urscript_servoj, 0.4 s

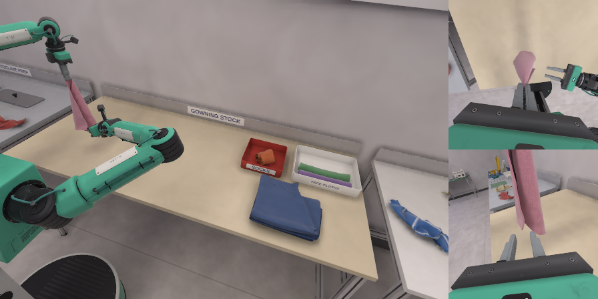R joints 116 43 -116 120 -68 9 -9, 547 1 214, 28 87 -40, 95 -31 -1, 29. L joints 142 17 -121 69 -41 99 22, 600 116 432, 0 0 -100, -34 -94 0, 3. Torso joints 530. Base. Camera -225 -852 901, 76 18 -62, 28 -96 7
servoj([2.0205, 0.7554, -2.0189, 2.0918, -1.1947, 0.1512, -0.1582]) # right
rq_move(187) # right
servoj([2.4762, 0.2980, -2.1032, 1.2047, -0.7216, 1.7318, 0.3876]) # left
rq_move(249) # left
set_torso([0.530])
set_base([0.000, 0.000, 0.0000])

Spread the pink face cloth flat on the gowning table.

servoj([2.0326, 0.7177, -2.0488, 2.0778, -1.2068, 0.1172, -0.1348]) # right
servoj([2.4759, 0.2988, -2.1038, 1.2045, -0.7216, 1.7316, 0.3886]) # left
rq_move(250) # left
set_base([0.000, 0.000, 0.0003])
